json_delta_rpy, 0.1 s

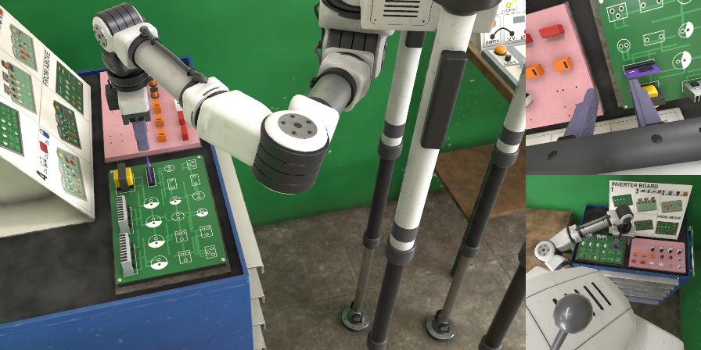R 622 127 1048, 0 0 -100, -32 95 0, 39. Base. Camera 308 914 1732, 8 -71 -70, -100 -10 -2

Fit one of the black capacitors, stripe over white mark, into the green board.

{"arm": {"position": {"x": 4.8, "y": -11.9, "z": 0.0}, "grip": 0.33}}
